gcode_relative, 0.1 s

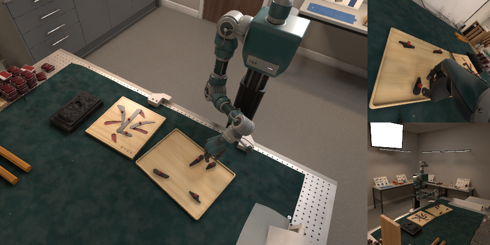R 440 1 862, 4 -3 -100, 77 -64 5, 13, tips 15 27 125, 15 67 125, 7 43 74, -10 40 66, -21 39 59. Base. Camera 1005 107 1811, -56 -26 -78, -50 86 7

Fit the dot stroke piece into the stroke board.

G91 G1 X-0.4 Y1.0 Z-0.3 A0.3 B-0.1 C0.4 S12.7
